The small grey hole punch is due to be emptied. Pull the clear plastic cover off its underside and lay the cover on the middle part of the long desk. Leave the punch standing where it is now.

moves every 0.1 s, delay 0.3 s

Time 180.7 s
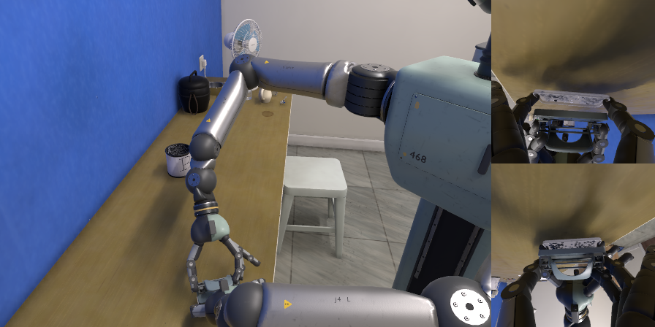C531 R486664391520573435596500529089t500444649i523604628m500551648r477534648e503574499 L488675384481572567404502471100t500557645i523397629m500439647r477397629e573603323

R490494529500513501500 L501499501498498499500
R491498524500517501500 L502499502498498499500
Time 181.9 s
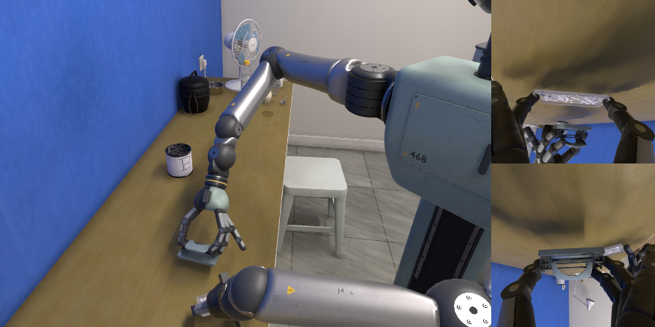C531 R472663421473572436593502463089t500444649i523604628m500551648r477534648e527574524 L488675385478580556408502462100t500557645i523397629m500439647r477397629e574603323

R492501520500519501500e509503505 L502500501497498500500
R492500519499518501500e507502503 L501500501498498500500
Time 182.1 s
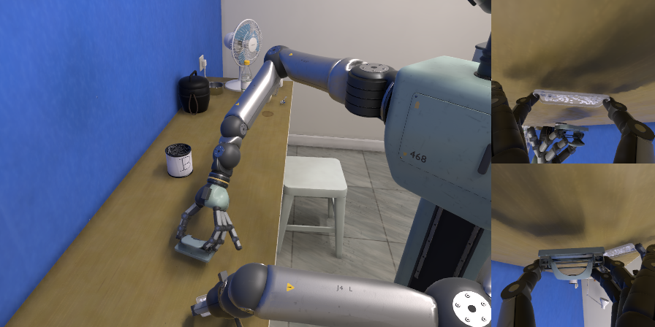C531 R471663424466572439589502454089t500444649i523604628m500551648r477534648e530574525 L488675385478580555408502461100t500557645i523397629m500439647r477397629e573603323

R492500519499518501500 L501501500498497499500
R491500518500518501500 L501500501497498499500
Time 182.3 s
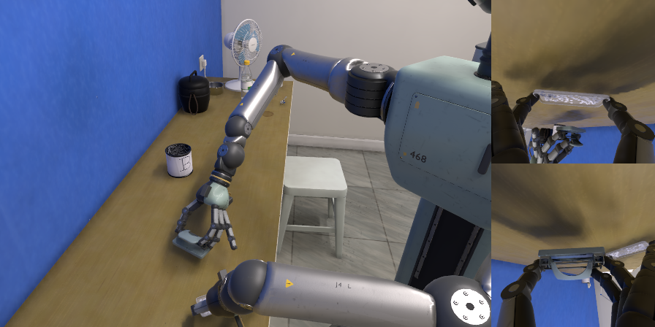C531 R468663430456572446579502439089t500444649i523604628m500551648r477534648e532574527 L488675386478582552409501459100t500557645i523397629m500439647r477397629e573603323

R492501519500518501500 L502501501
R492500518499518501500 L501500500499499500500
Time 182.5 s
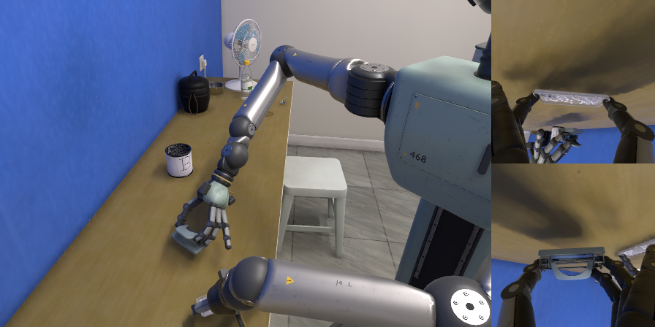C531 R465664434448571452570502428089t500444649i523604628m500551648r477534648e534574528 L488676386477583551410501457100t500557645i523397629m500439647r477397629e573603324

R492501519500518501500 L501501500499498500500
R491500518500518501500
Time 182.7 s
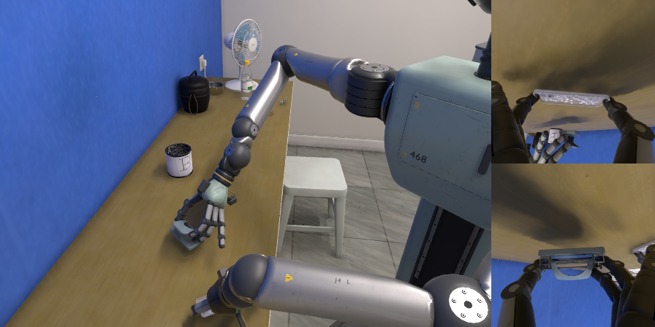C531 R464664437444571458562502422089t500444649i523604628m500551648r477534648e534574528 L488676386477584549410501456100t500557645i523397629m500439647r477397629e573603324

R491500518500518501500 L502500500
R491501519500518501500 L502500500
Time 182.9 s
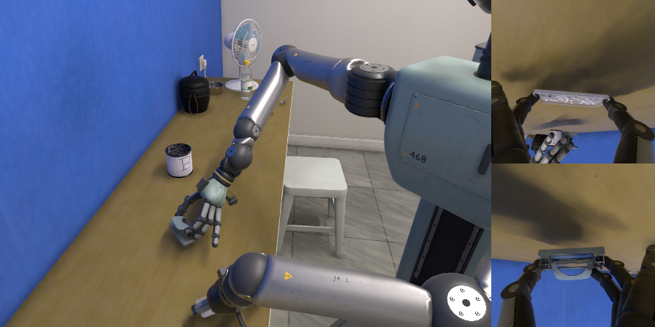C531 R461665443437570468547502412089t500444649i523604628m500551648r477534648e534574527 L488677386477585548411501455100t500557645i523397629m500439647r477397629e573603324

R491501519500518501500
R491500518500519501500 L501500500
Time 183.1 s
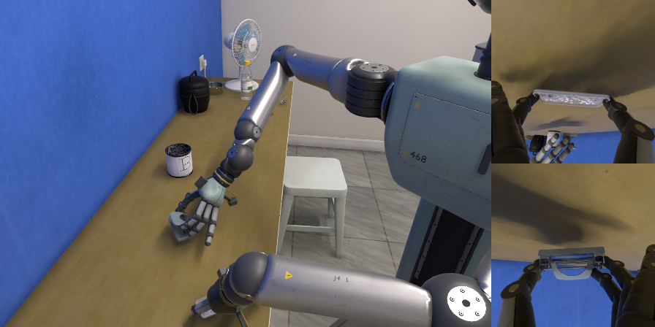C531 R459665446434570474538502408089t500444649i523604628m500551648r477534648e533574527 L488677386477585548411501455100t500557645i523397629m500439647r477397629e573603324

R491500518500519501500 L501500500
R490500518499518501500 L502500500
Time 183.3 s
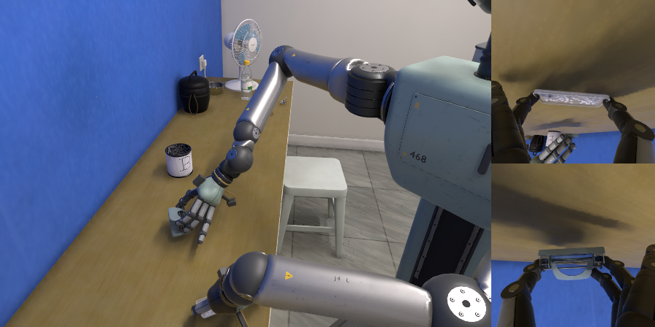C531 R457666450430570484525502403089t500444649i523604628m500551648r477534648e531574526 L488677386477585548411501455100t500557645i523397629m500439647r477397629e573603324

R490500519499518501500 L502500500
R491501518500518501500 L502500500
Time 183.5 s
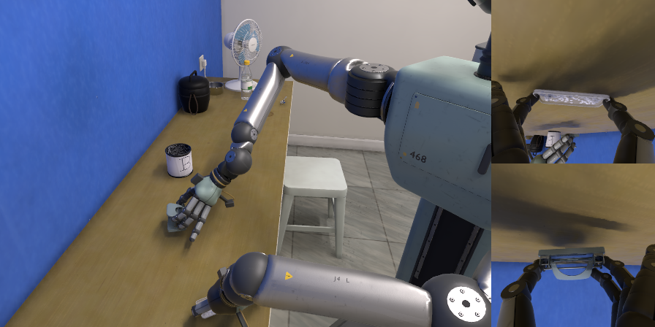C531 R454666455428569496507502400089t500444649i523604628m500551648r477534648e528575524 L488678386477585548411501455100t500557645i523397629m500439647r477397629e573603324

R491507517500517501500 L501500500
R492513515500515501500 L501500499
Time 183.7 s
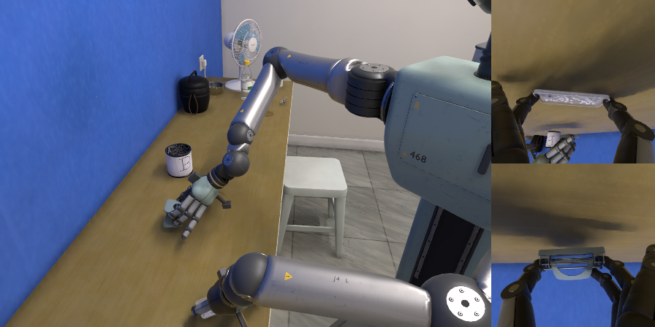C531 R452667459428569503497501400089t500444649i523604628m500551648r477534648e525575522 L488678386477585548411501455100t500557645i523397629m500439647r477397629e573603324

R496517509500509500500 L502500499
R500516503 L502501500
